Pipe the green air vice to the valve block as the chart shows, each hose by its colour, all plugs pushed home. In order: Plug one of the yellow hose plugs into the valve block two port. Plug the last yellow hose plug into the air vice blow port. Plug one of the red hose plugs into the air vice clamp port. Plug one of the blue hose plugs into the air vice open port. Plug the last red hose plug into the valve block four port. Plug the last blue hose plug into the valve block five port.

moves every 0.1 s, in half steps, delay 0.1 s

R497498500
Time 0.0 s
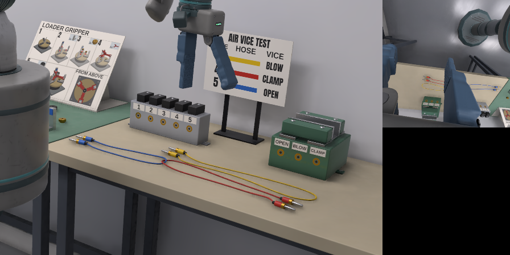C516 R504565546500600500421500562090e436435560

E509503
E533509
E567518
E600528
E624535
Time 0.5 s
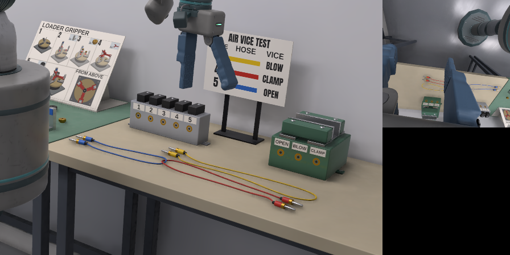C516 R504565546500600500421500562090e436435560

E634538
E628535
E606529
E571519
hold
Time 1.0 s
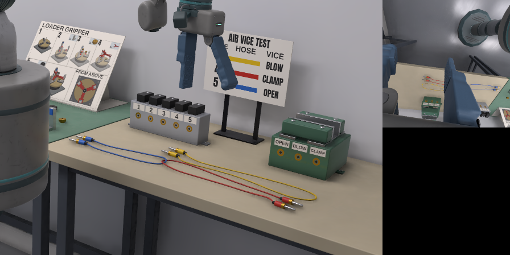C516 R504565546500600500421500562090e436435560

hold
hold
hold
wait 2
R496502511496494498460
R499510524491488495460
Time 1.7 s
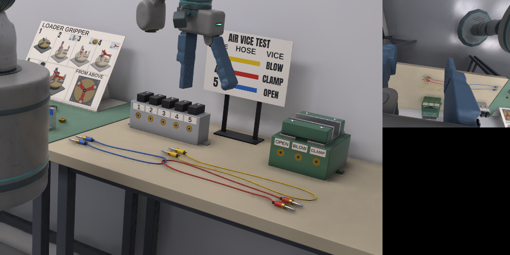C516 R504565546500600500421500562090e436435561

R502520544486480488460
R503530558484476485460
R503534568484470484473
R504538575489468481500
R505540581496468480500
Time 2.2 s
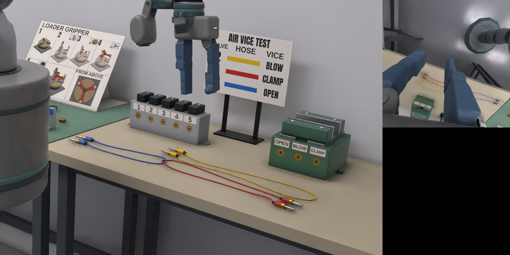C516 R505573560513598488411516543024e438435570

R505540586501466479500
R506542590509466479500
R505542591515470482500
R502532572515478488500
R502522547512486491500
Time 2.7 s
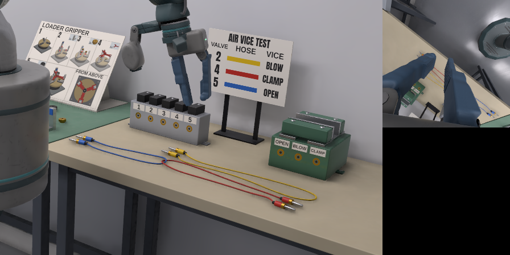C516 R507584583531595499407530518024e443439577

R500516533511492494500
R497516531512492496500
R495516533512490496500
R496516535512490499500
R499524552518486498500
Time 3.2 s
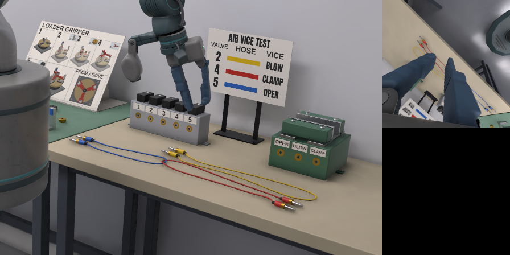C516 R508588592535593511407533513024e448441579

R501534576528482500500
R501540588534480502500
R500538588536480505500
R499534582536482506500
R497532578536482509500
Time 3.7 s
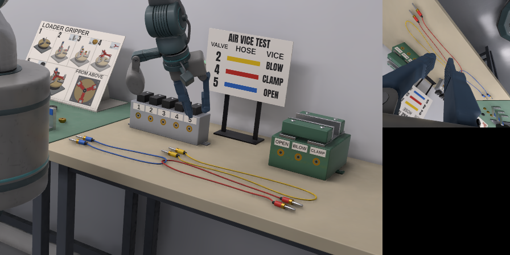C516 R509597612528588539404528506024e461452581

R497530576535480510500
R497530576535480513500
R497530572533478514500
R498530570530478514500
R496528568530476515500
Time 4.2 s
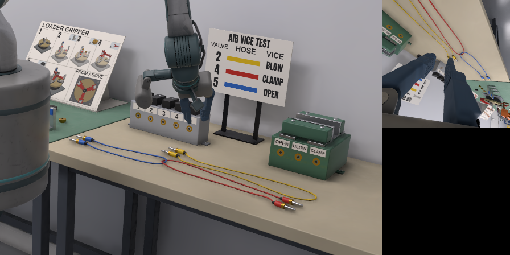C516 R508606632509575566401516495024e475469584

R495528568527474518500
R495528567523470515500
R494530565521470516500
R492530562517468513500
R491528560515466513500
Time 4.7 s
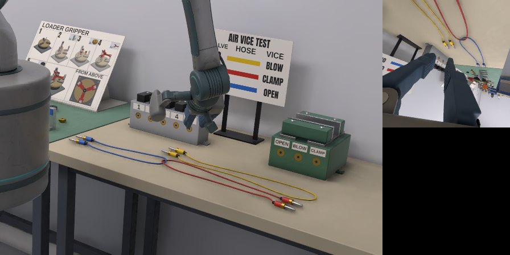C516 R507614649480559578404504472024e484490591

R490528556511464510500
R490530554509464510500
R488532552505464509500
R487532550502462505500
R485534547496462502500
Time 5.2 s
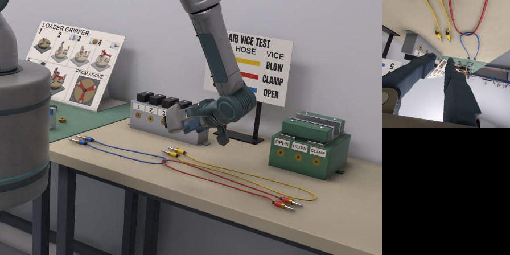C516 R505623663449550569419497442024e487513602

R485534543494462501500
R482536539491464498500
R480538535490466496500
R481534529491474497500
R481528521496486498500
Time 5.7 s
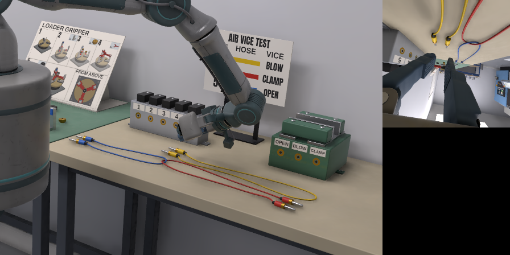C516 R501633674429554545443492418024e483536614

R487514509499496499500
hold
hold
hold
hold
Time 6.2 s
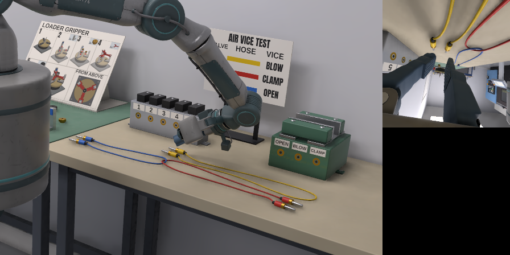C516 R499636675428555541446491416024e482538615

hold
hold
R494494500
hold
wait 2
R487508498500500500494
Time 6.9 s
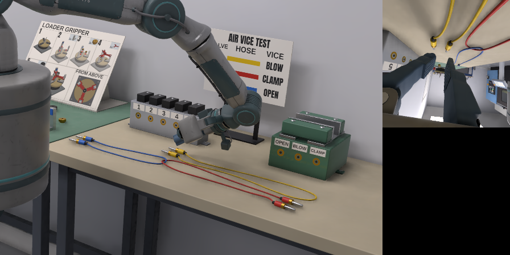C516 R499635676428555541446491417024e482537615

R479518497
R473524499
R476524500
R482526500
R489526502
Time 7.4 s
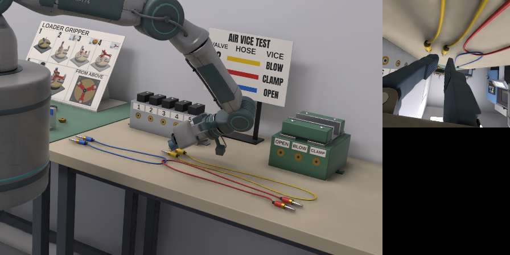C516 R495641675428555541446491416018e481540616

R494522502
R494516500
hold
hold
R494502500499500498491
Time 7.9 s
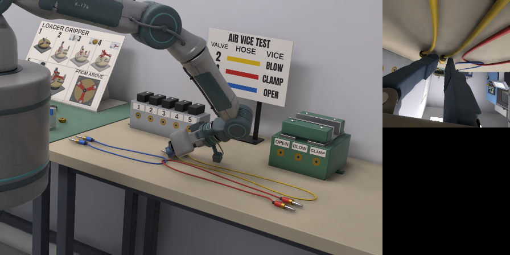C516 R494645676428555541446491416018e480544616

hold
hold
R494502500500500500500
R494502500500500500495
hold
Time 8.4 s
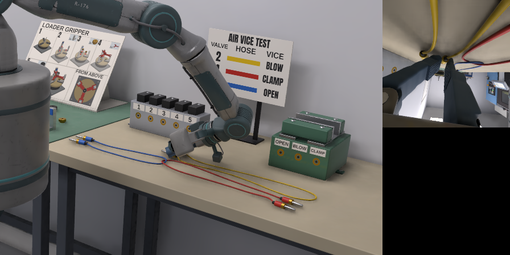C516 R494645676428555541446491416012e480544616

R494502500500500500504
hold
hold
hold
hold
R497484497
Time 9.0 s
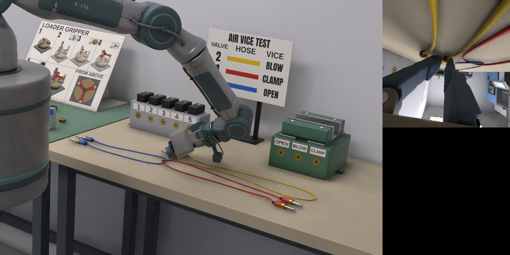C516 R494645676427555541446491416012e480544616

R502466496499502498500
R506446498500512497500
R503440503502524499500
R489446515501532499500
R476460530501536499500
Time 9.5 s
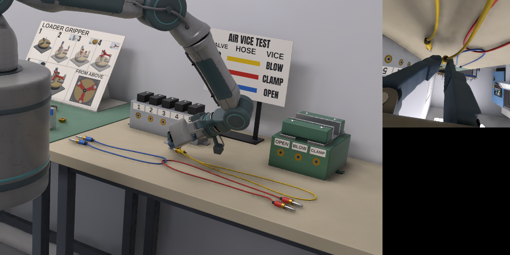C516 R495635676434556550436492424012e482525615

R466476539501538499500
R464486543501540498500
R462490542501540498500
R461492542501540498500
R462496541501538498500
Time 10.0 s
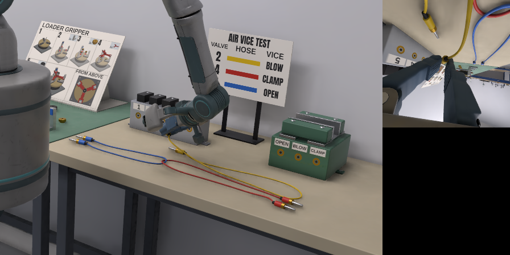C516 R487631687456556570413494451012e478508620

R461498542501538498500
R462498542501540498500
R462498541501540496500
R462496539501540496500
R462498539500540498500
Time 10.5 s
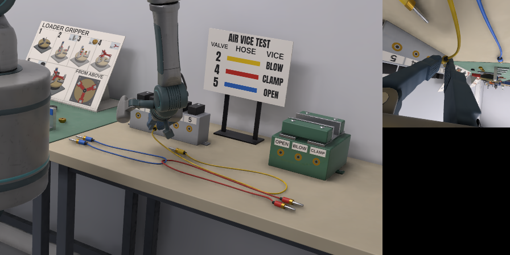C516 R478631698485556581401496484012e468502632

R465500542500540498500
R466500544500540498500
R469498544500542496500
R474500546499542496500
R481504549499540496500
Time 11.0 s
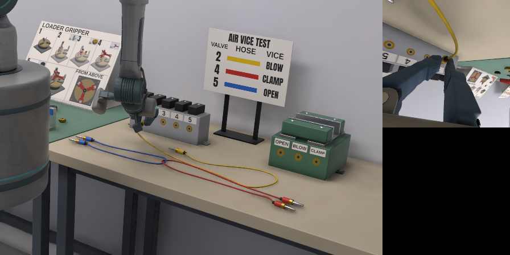C516 R469632709516557581402499520012e451501649

R488506549499538498500
R498506545499530498500
R506506536500520500500
R508504523
hold
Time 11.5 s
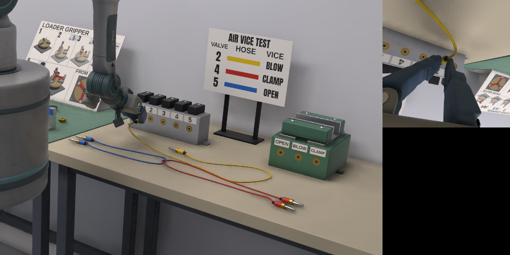C516 R468634720536557574410500544012e438504658

hold
hold
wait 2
R503496496
hold
hold
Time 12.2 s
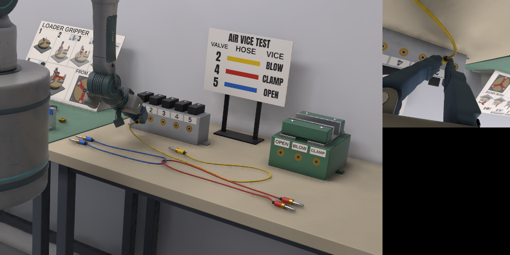C516 R469634720536557574410500544012e438503658

R501498497
hold
R500498500
R504500504500502500500
R507502510500504500500
R509500513
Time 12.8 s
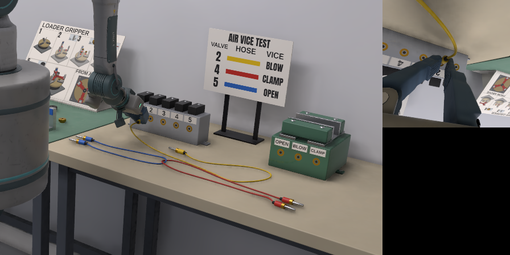C516 R470635722537557573411500545012e438504658

R510498515
R513498520
R518498526
R512498519
hold
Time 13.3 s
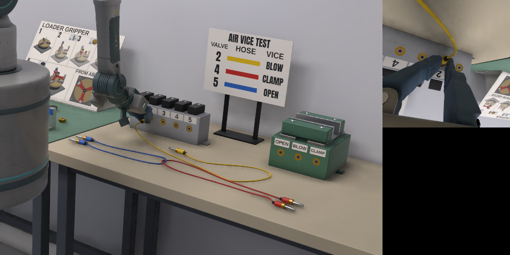C516 R473635727537558573411500546012e438506658

hold
hold
R502496499502500499510
R502496499502500499508
hold
R499496498
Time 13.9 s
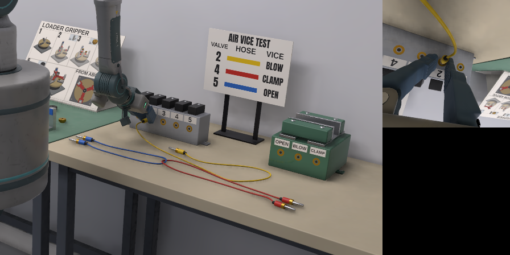C516 R473635727537557573411500546021e438506658

R494502494
R486516482
R483520477
R490512485
hold
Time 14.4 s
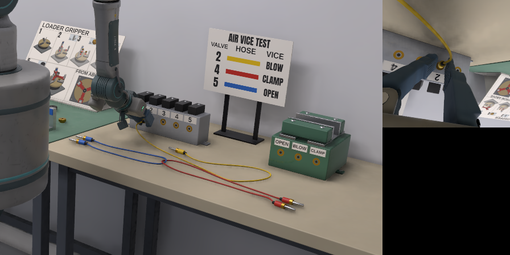C516 R471638725538557573411500546020e438508659

R501500497
R501498497500500500480
hold
hold
hold
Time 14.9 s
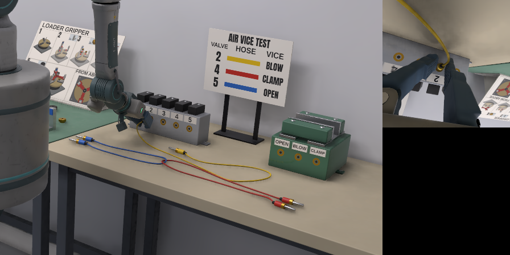C516 R471639724538557573411500546013e438509659

R498496501
R505494509
R511492521
R518492534
R522492541
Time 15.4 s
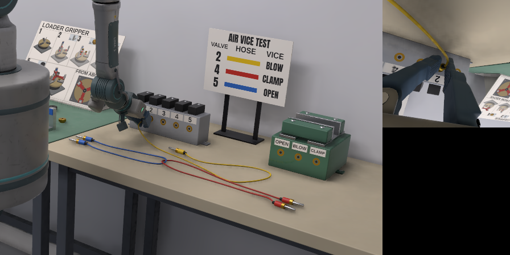C516 R472638725538558572411500546012e438509659

R521492539
R511492524
R505492513
R498496505
R497496504
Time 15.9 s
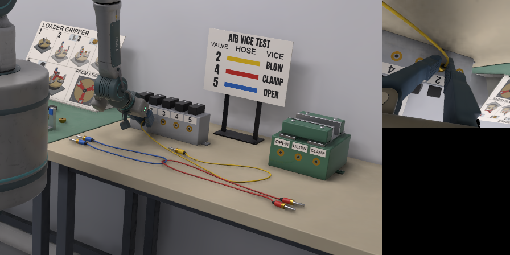C516 R473639727538558572411500546012e438509659

hold
hold
R497496499
R495496496
hold
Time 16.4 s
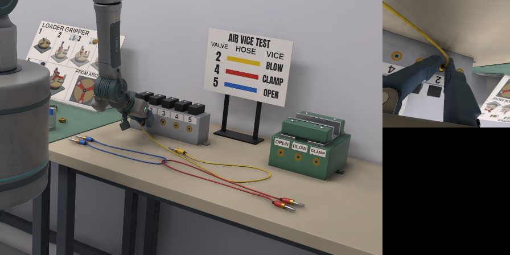C516 R473639727538557573411500546012e438509659

hold
R495496496500500500512
hold
hold
R499496498
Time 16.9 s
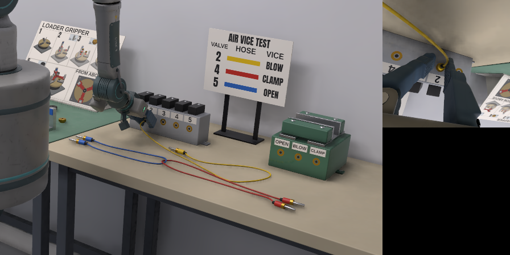C516 R472638727538557573411500546024e438509659

R499494498
R493482495
R487466489502498499500
R487448480500492500500
R494438471500484500500
R510442462499474503500
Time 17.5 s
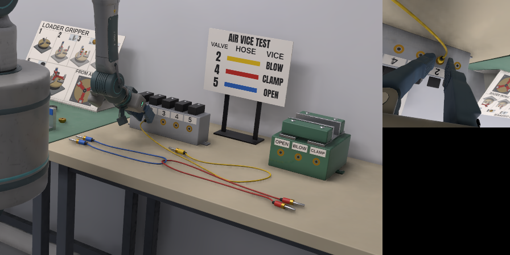C516 R470631725535557574410500543024e439500656

R524456456499466503500
R537470453500462504500
R540480451499460504500
R545484451499460502500
R545486450496460503500
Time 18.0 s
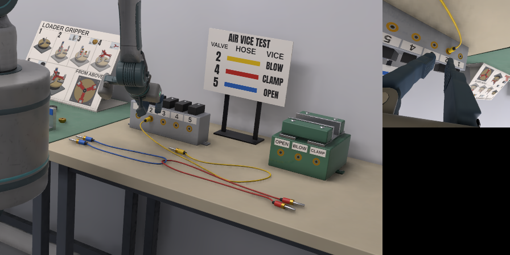C516 R477622714510558581401498514024e457493641

R546488451496460503500
R547490451498460502500
R546492450498460502500
R545492449496462502500
R545490451496462501500
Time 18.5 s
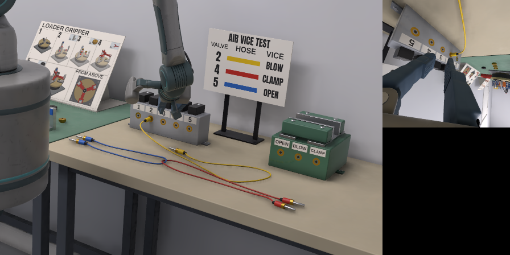C516 R489620701480560578402496478024e471495625

R544490451496462501500
R544492451496460501500
R541492452496462499500
R534494458498468499500
R525492467497474501500
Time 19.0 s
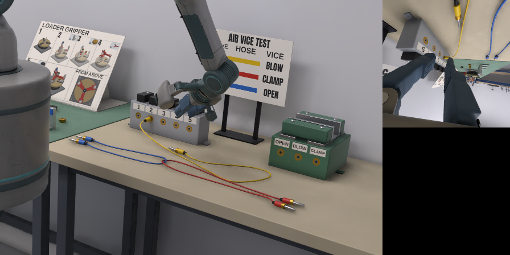C516 R501618689455562564415494447024e479504617

R513494480
hold
R496498500501500498500
hold
hold
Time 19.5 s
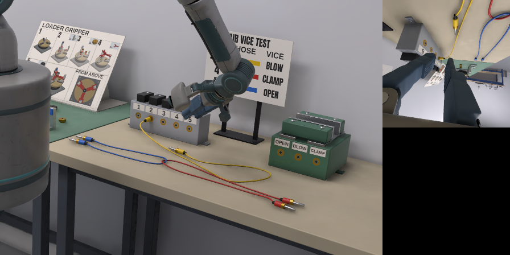C516 R504618685449562560421493440024e480507616

hold
R497496501
hold
R494496501
R494496501
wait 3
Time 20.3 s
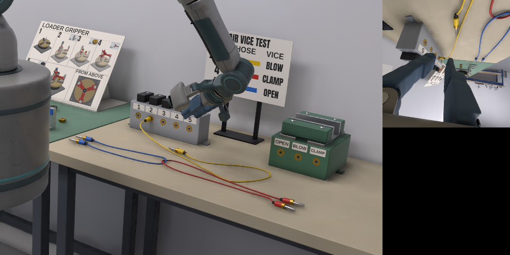C516 R504618686450562560420493440024e480507616

R497510493501492503500
R497524489502484504500
R501540484504478505500
R503546482504474505500
R497552480505472506500
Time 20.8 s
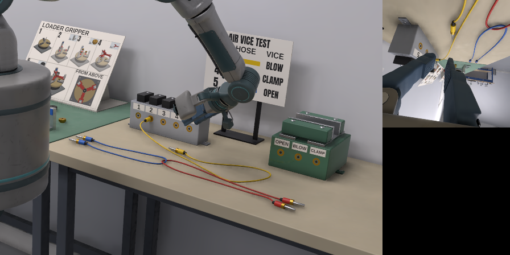C516 R505625683439559553431492428024e482522616

R493552484505472507500
R487544491503478506500
R483532500501486504500
R486514502501494501500
hold
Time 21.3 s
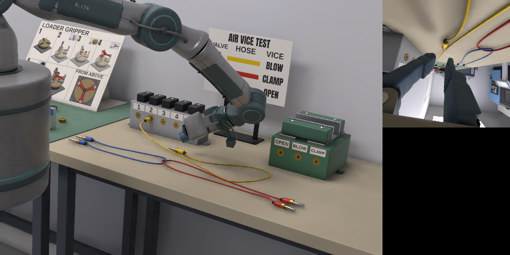C516 R503636681428555542445491417024e480547616

hold
hold
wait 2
R494498500
R493498498
hold
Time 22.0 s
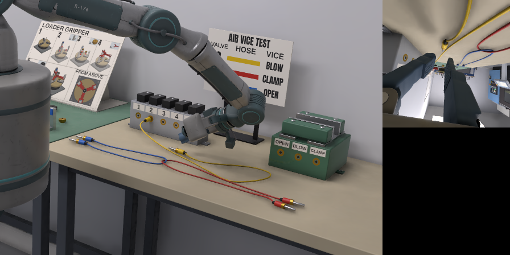C516 R503636681428555543444491417024e480546616

hold
hold
R494506500497498494494
R493518501493496490500
R493522504491496487500
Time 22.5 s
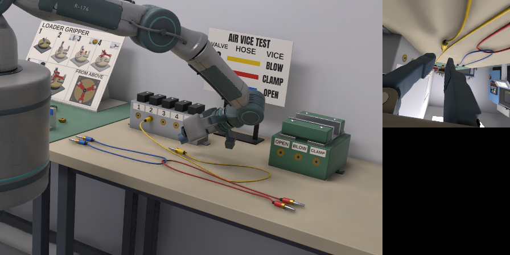C516 R503637681429557541445492417024e479545617

R493524504491496487500
R493524504
R491526502497500497500
R493520501
R493510501
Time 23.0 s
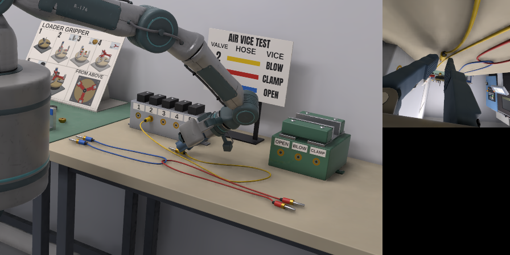C516 R502644682432564537446491416018e478549619

R490504503
R484502505
R485500504
hold
hold
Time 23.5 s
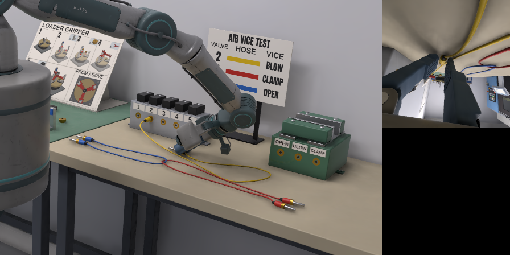C516 R500646683433564537446491417018e477548620

hold
hold
hold
hold
hold
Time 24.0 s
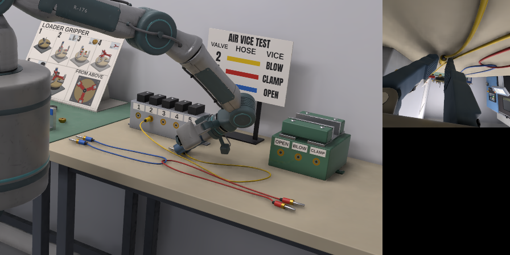C516 R500646683433564537446491417018e477548620

hold
hold
hold
R493500501500500500490
hold
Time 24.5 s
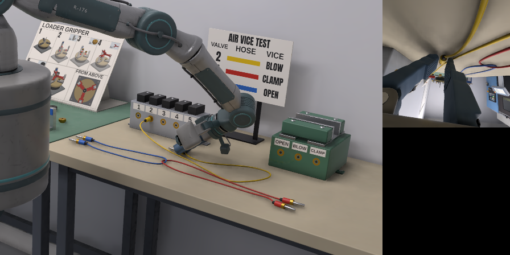C516 R500646683433564537446491417018e477548620

hold
hold
hold
R493500501500500500496
hold
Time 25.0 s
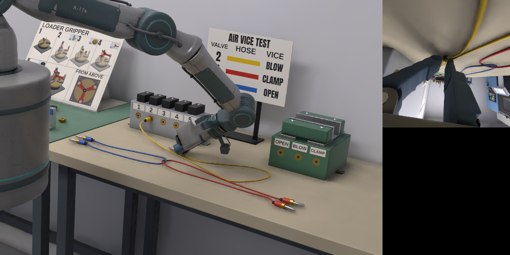C516 R500646683433564537446491416011e477548620

hold
hold
R497484497
R503466495502502499500
R517444489502512499500
R530434480502524499500
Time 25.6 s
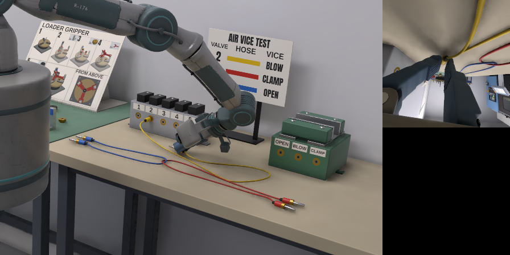C516 R501642683433564538444492417011e479540619

R547442472502532499500
R562460466500536497500
R568478465500538497500
R570486465501540498500
R571492462501540498500
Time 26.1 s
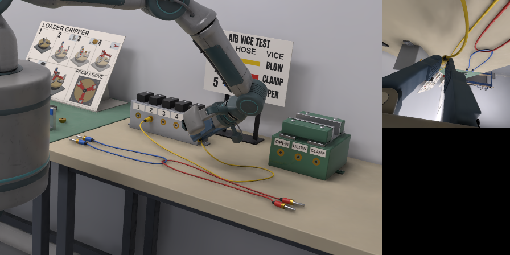C516 R516632676449565557422493438011e485524609

R573494461500540496500
R574494462500540496500
R573494463500540496500
R572498460499540497500
R572498461499540498500
